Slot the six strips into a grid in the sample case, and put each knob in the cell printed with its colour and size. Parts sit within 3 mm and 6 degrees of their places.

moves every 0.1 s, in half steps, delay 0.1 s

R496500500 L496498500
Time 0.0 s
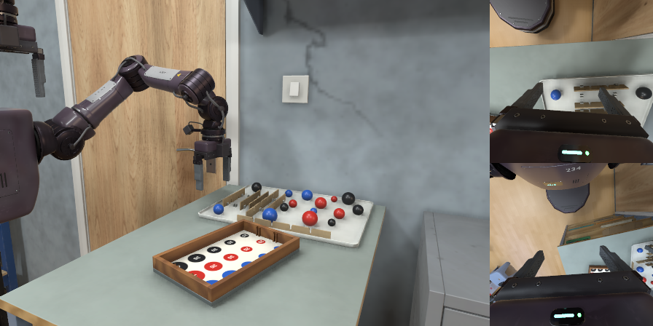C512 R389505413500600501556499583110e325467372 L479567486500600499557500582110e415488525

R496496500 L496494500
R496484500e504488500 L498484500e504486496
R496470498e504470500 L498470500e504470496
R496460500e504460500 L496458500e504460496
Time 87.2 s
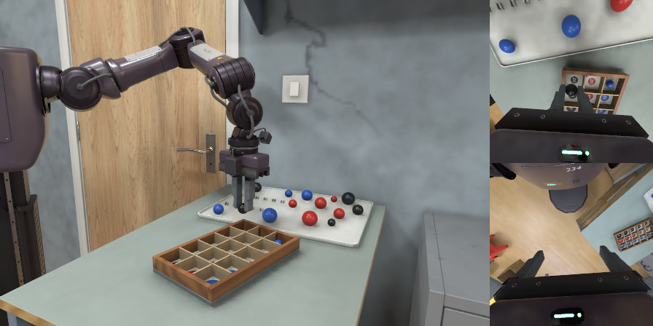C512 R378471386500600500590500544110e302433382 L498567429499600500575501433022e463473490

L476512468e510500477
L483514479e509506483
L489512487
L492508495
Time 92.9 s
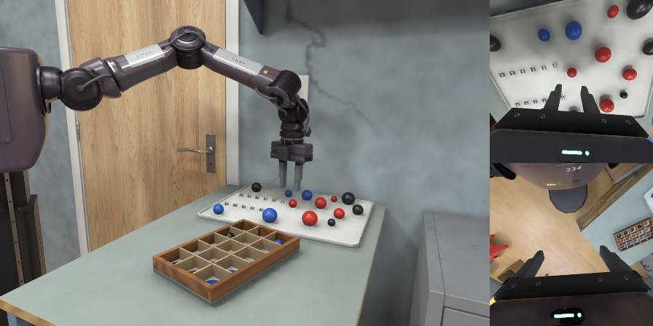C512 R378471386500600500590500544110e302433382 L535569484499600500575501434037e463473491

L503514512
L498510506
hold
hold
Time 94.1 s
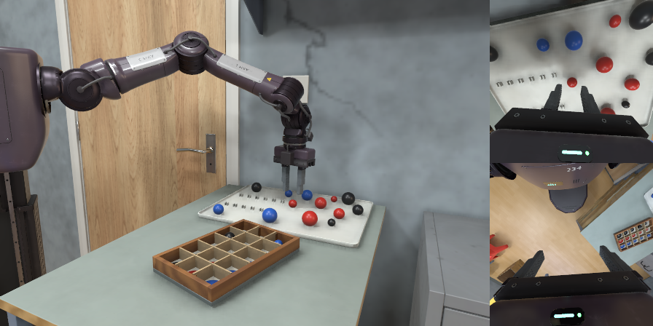C512 R378471386500600500590500544110e302433382 L537573486499600500575501434037e464476491

L498526500500502500500
L496526500
L496520502
L496514502
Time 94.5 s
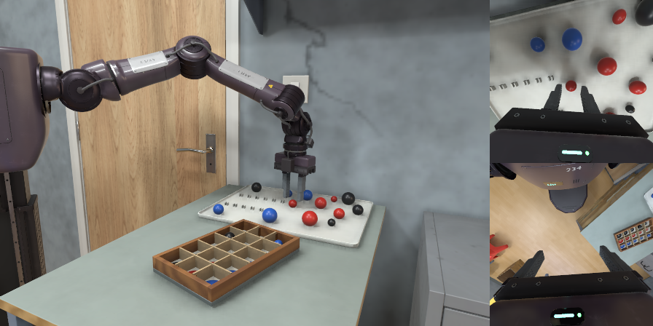C512 R378471386500600500590500544110e302433382 L537579485499600500574501433037e465480491

L496510502
L496506502
hold
hold
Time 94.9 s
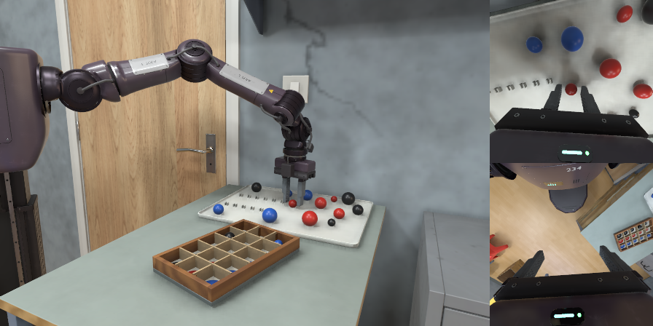C512 R378471386500600500590500544110e302433382 L537581486499600500575501433037e466481491

hold
L496498502500500500463
hold
hold
hold
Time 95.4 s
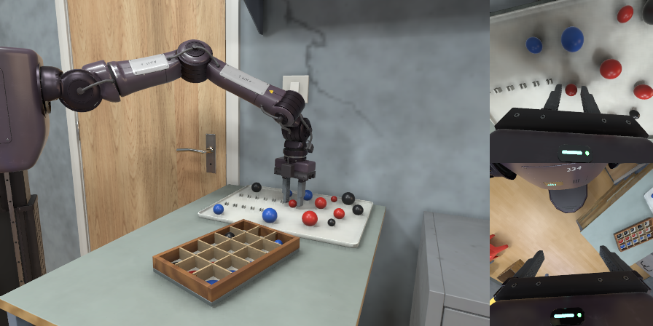C512 R378471386500600500590500544110e302433382 L537581486499600500575501433024e466481491

hold
hold
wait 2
L494482500
L494466500
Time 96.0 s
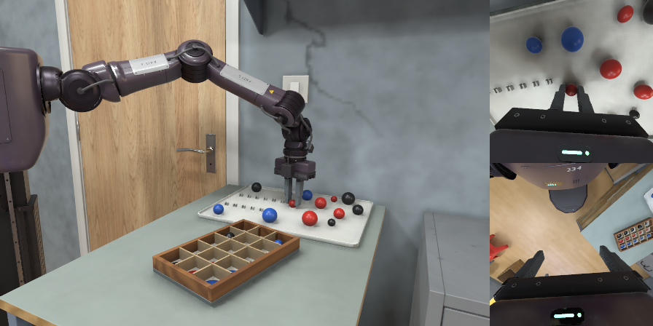C512 R378471386500600500590500544110e302433382 L537581486499600500575501433023e465480491

L492450493
L487442483
L475448454e486462495
L461464427e484464497
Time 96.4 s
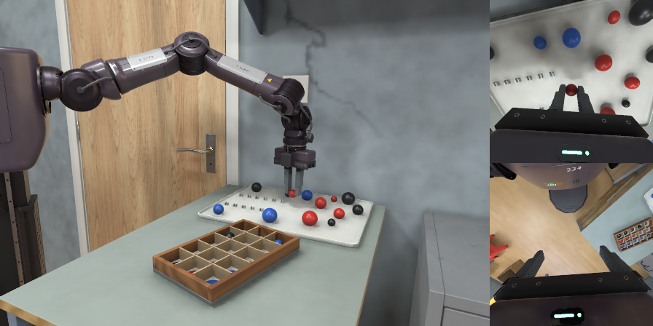C512 R378471386500600500590500544110e302433382 L536570482499600500575501433023e462472491

L454478413
L452488408
L452496407
L452498407
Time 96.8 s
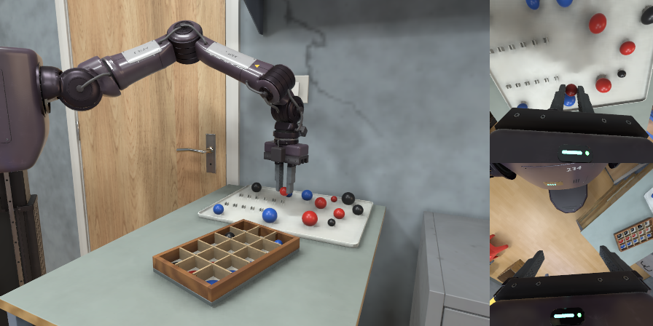C512 R378471386500600500590500544110e302433382 L526566462499600500575501433023e461468491

L450498408
L450498406
L452498405
L454498407
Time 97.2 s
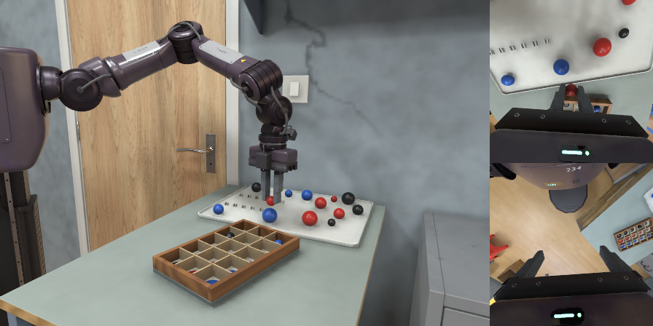C512 R378471386500600500590500544110e302433382 L514566438499600500575501433023e463470487

L456498411
L459502419
L468506436
L475508450
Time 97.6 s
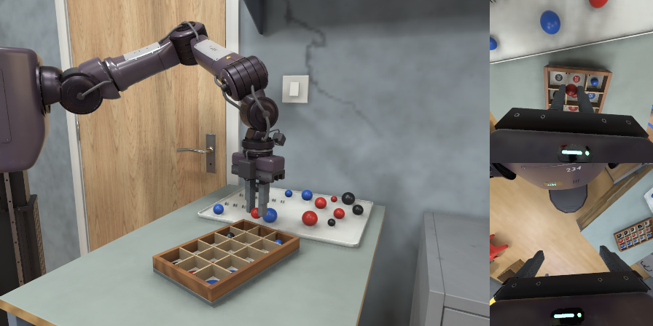C512 R378471386500600500590500544110e302433382 L506567422499600501575501433023e466471478

L480512465
L486514477
L491512487
L494508498
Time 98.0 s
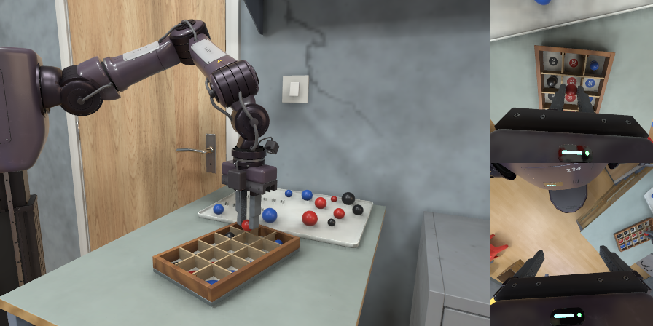C512 R378471386500600500590500544110e302433382 L503571414499600500575501433023e467471474

hold
hold
hold
L498506502
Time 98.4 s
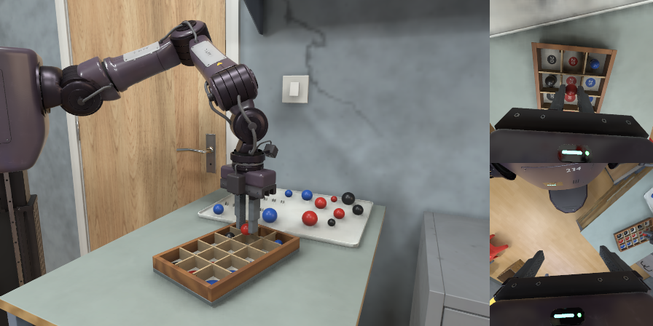C512 R378471386500600500590500544110e302433382 L503571415499600500575501433023e467471474

L498514502
L498514502
L498512502
L498508502
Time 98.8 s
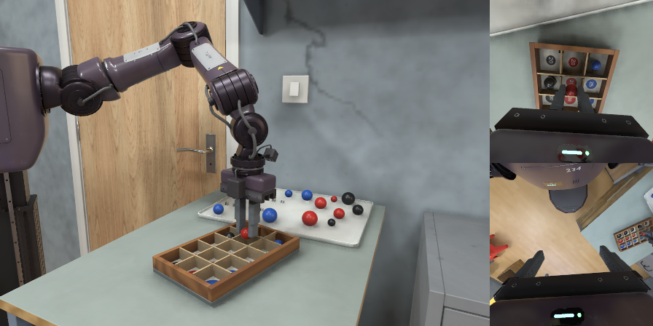C512 R378471386500600500590500544110e302433382 L503575415499600500574501433023e468473473

L496502502
L496500502
hold
hold
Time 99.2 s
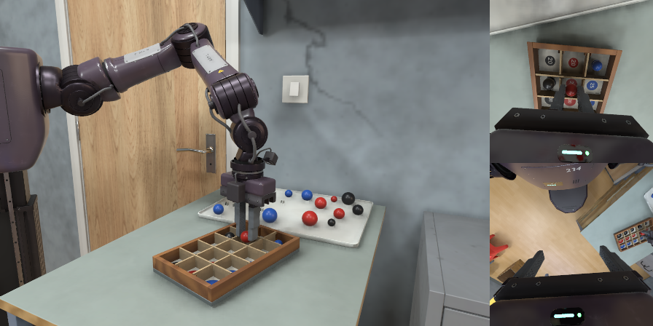C512 R378471386500600500590500544110e302433382 L503575415499600500575501433023e468473473

hold
L498500502
L498504502
L496508502
L496510502
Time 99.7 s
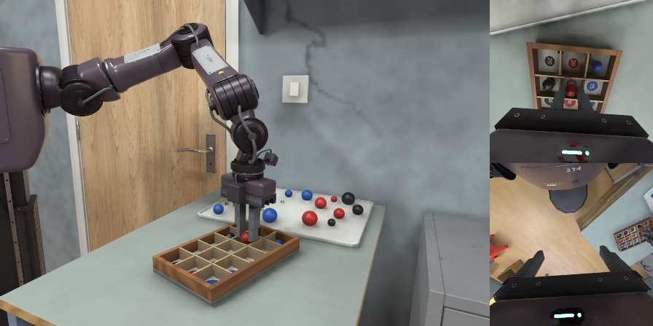C512 R378471386500600500590500544110e302433382 L503576415499600500575501433023e468474473

hold
hold
hold
hold
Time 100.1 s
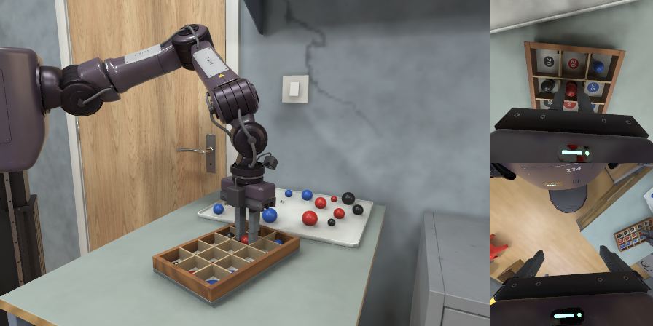C512 R378471386500600500590500544110e302433382 L503578415499600500575501433023e469474473

L498498502500498500514
L498498502500498500503
hold
hold
hold
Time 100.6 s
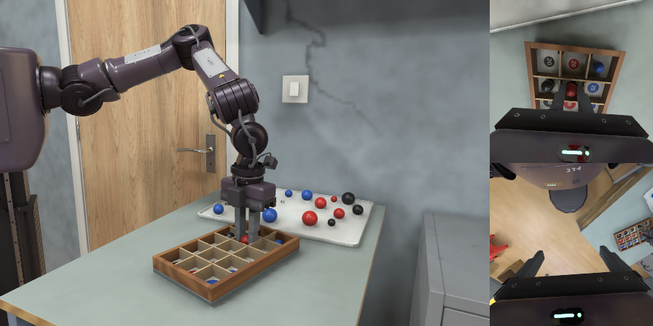C512 R378471386500600500590500544110e302433382 L503578415499600500575501434025e469474472

hold
hold
L496496502500500498496
hold
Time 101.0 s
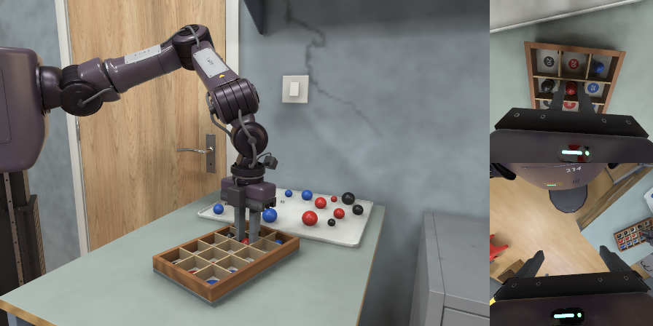C512 R378471386500600500590500544110e302433382 L503578415499600500575501434021e469474473

hold
hold
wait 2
L498486500
L498474502500502500500
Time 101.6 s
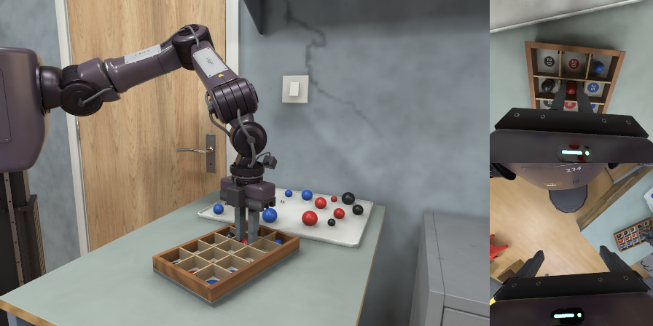C512 R378471386500600500590500544110e302433382 L503577415499600500575501434021e468474473

L500464506498510500500
L501460516498518502516
L507462539498530502500e487480521
L516470559498542502500
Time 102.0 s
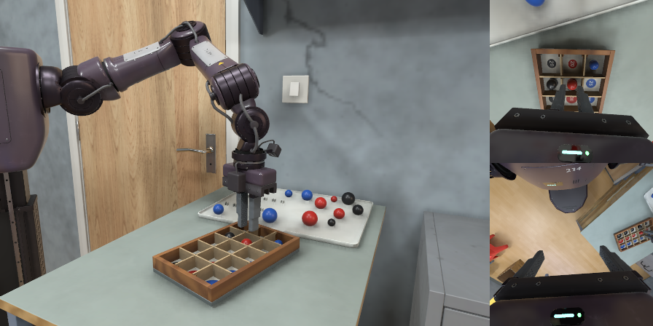C512 R378471386500600501590500544110e302433382 L504569419498600499565500424021e466470478

L523480576498552502500
L526490586500556504500
L526494592500558504500
L526496592500558504500
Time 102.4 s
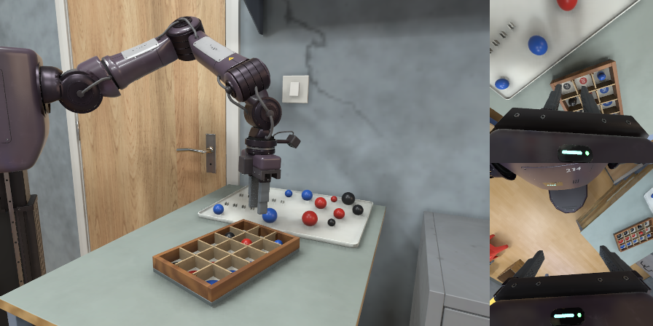C512 R378471386500600500590500544110e302433382 L512566439494600499522500403037e462466485

L526498592500558504500
L526498590500558502500
L526498590500558502500
L528498592502558504500
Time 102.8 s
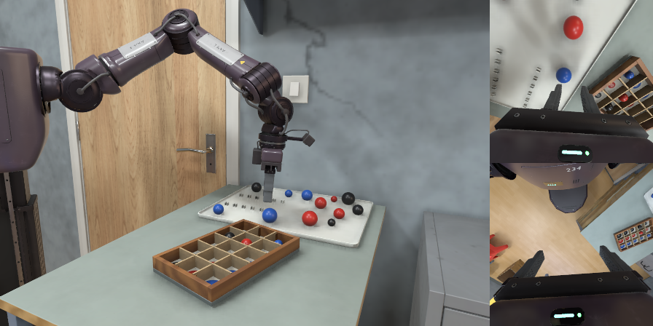C512 R378471386500600500590500544110e302433382 L518566460492600502478500402037e459462486

L528498592502558504500
L528498590502558502500
L528498590502558502500
L528498592502558502500
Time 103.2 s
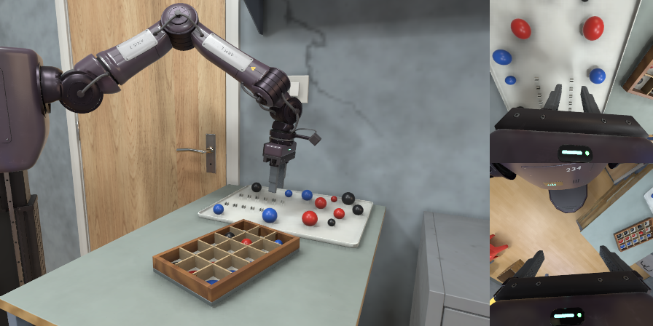C512 R378471386500600500590500544110e302433382 L525567477491599507442500418037e459461482

L530498592502558502500
L528498592504558502500
L526500588504554502500
L525502578504550500500
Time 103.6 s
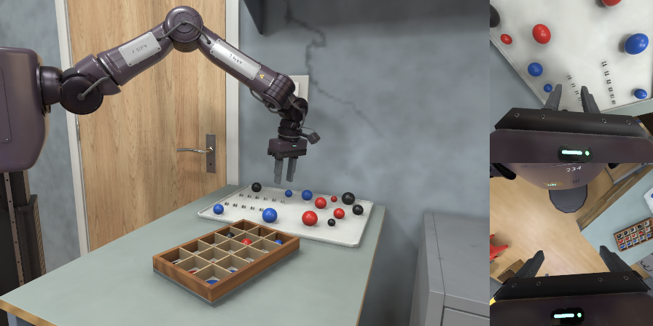C512 R378471386500600500590500544110e302433382 L533567500493599513411500455037e462464479

L520504565502542500500
L513508551502532500500
L510512535502524500500
L506514522502518500500
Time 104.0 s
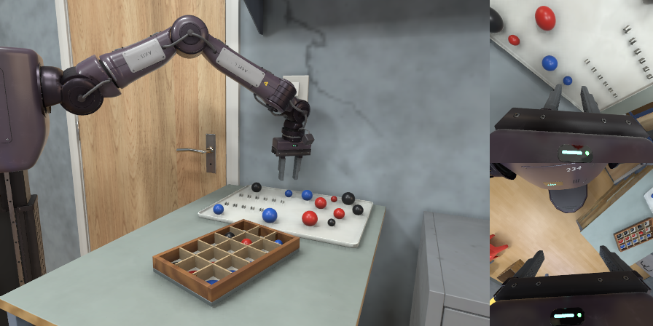C512 R378471386500600500590500544110e302433382 L537569509496599516402499478037e465468480

L501510512502510498500
L498508506500504498500
hold
hold
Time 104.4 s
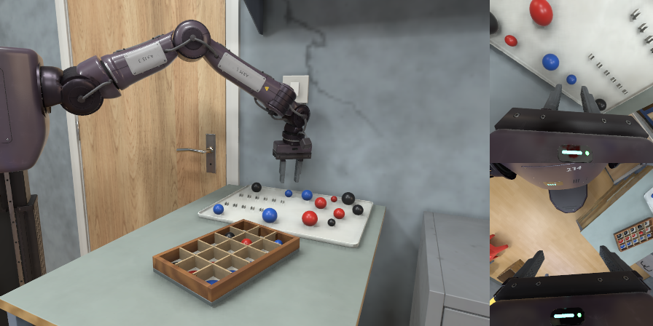C512 R378471386500600500590500544110e302433382 L537571511497599516402500481037e465470480

hold
hold
L498500500500504500500
L496500500500508500500
L496500500500510500500
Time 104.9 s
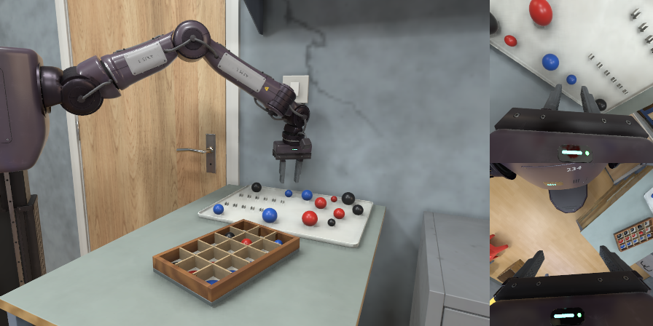C512 R378471386500600500590500544110e302433382 L537572510497599516401500483037e465470480

L498500500500512500500
L498502502500512500500
L496502502500512500500
L496502500500512500500
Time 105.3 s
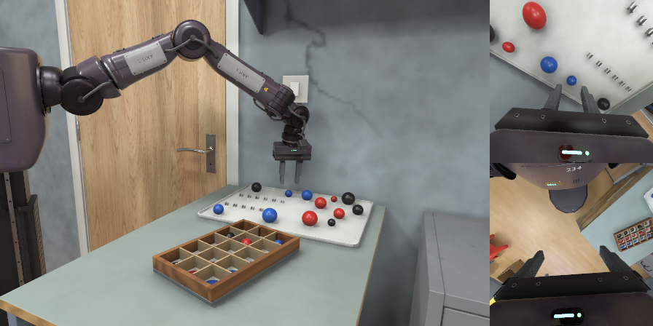C512 R378471386500600500590500544110e302433382 L537572510498599516400500492037e465469479

L498504500500512498500
L496510502500510498500
L496516502500508500500
L498522502
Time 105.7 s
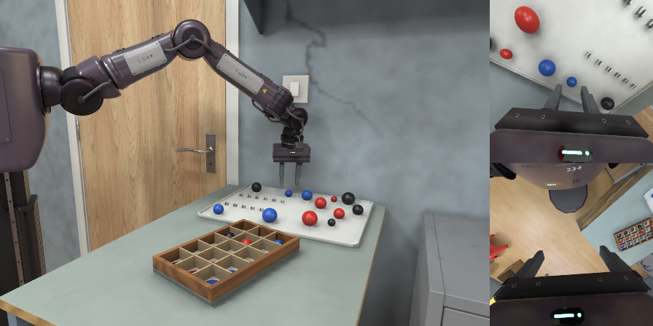C512 R378471386500600500590500544110e302433382 L537574510500599517400500500037e466470479

L498524502500502500500
L496520500
L496514500
L496508500
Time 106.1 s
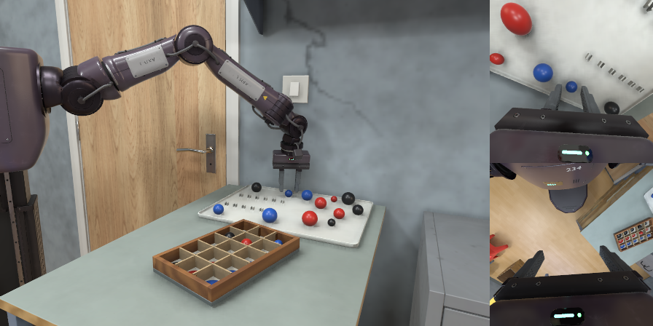C512 R378471386500600500590500544110e302433382 L537580510500599517400500502037e467473480

L496504500
hold
L498498502
hold
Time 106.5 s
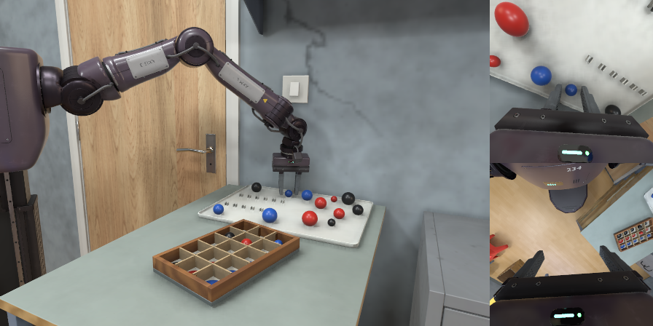C512 R378471386500600500590500544110e302433382 L537581510500599517400500502037e467474480

hold
L496498500500500500463
hold
hold
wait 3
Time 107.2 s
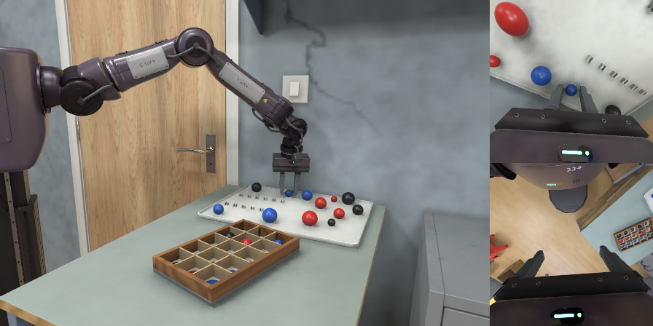C512 R378471386500600500590500544110e302433382 L537581510500599517400500502023e467474480

hold
hold
L498484502
L498470500
L494452496498502500500
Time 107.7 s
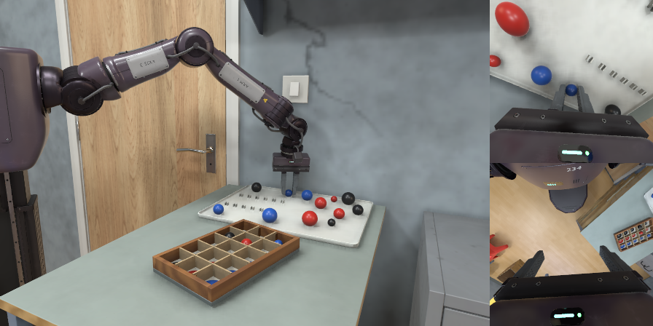C512 R378471386500600500590500544110e302433382 L537579510500599517400500502022e466472479

L491442485498504500500
L487446457500510500500
L481458429500516500500
L478474412500518500500
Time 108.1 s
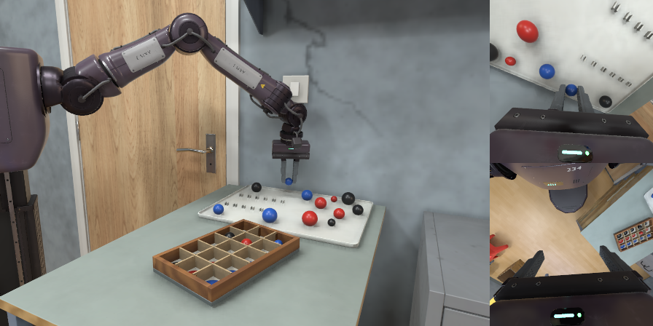C512 R378471387500600500590500544110e302433382 L535568503501599516400500508022e462461475

L476488406500518500500
L475496404500518500500
L475498404500518500500
L475498404500518500500
